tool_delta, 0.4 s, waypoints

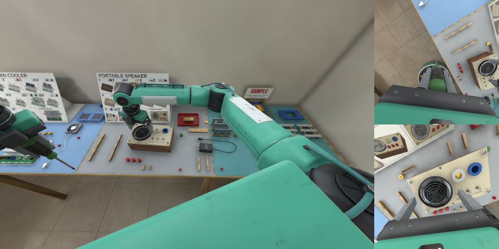R -236 498 406, 1 100 0, 96 -1 -27, 110. L -442 341 194, -3 100 1, 65 1 76, 29. Base. Head -20 49. Camera 612, 0 75 66, 100 0 0

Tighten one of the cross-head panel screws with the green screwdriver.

R517561456500500510500 L516594502501500481471 B500500500 E500500
